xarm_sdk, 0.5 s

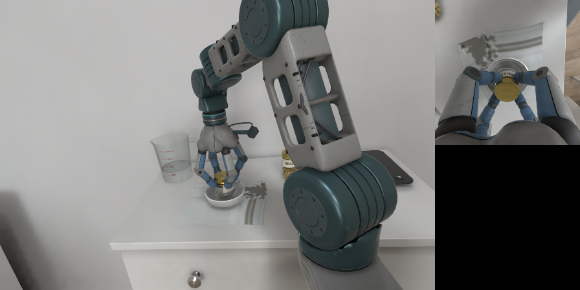R 555 -162 72, 0 0 -100, 26 97 0, 40, tips 0 -30 156, 29 0 156, 0 29 156, -30 0 156. Camera 5 216 418, 77 -53 -35, -60 -79 -13
arm.set_servo_cartesian([554.6, -161.8, 72.4, 179.9, -0.1, 165.2])
arm.set_gripper_position(211)
arm.move_thumb(0.0, -29.6, 155.6)
arm.move_index(28.8, 0.0, 155.8)
arm.move_middle(0.0, 29.3, 156.0)
arm.move_ring(-30.0, 0.0, 156.2)

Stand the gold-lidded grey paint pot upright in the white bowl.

arm.set_servo_cartesian([555.1, -162.0, 60.0, 179.9, 0.0, 165.2])
arm.set_gripper_position(133)
arm.move_thumb(0.0, -19.0, 151.4)
arm.move_index(12.8, -1.0, 148.8)
arm.move_middle(-1.0, 11.3, 148.0)
arm.move_ring(-11.0, -1.0, 148.2)
